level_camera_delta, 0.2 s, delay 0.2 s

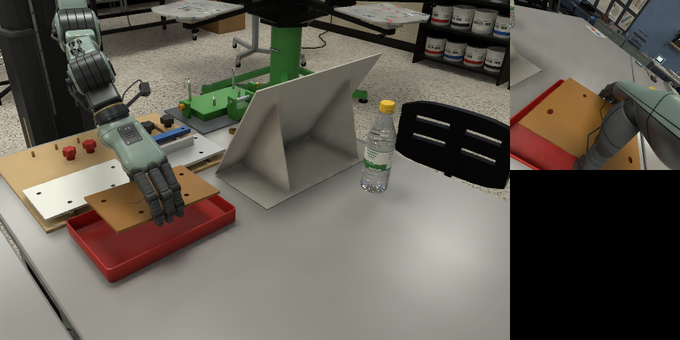R -196 514 760, 4 100 4, 67 0 -75, 115, tips 20 -17 144, 28 137 142, 5 135 144, -16 136 139. Base. Camera 1502, 1 51 86, 100 -1 0

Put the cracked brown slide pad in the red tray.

R498504500t499527505i500490504m500493501r500495502 B500500500
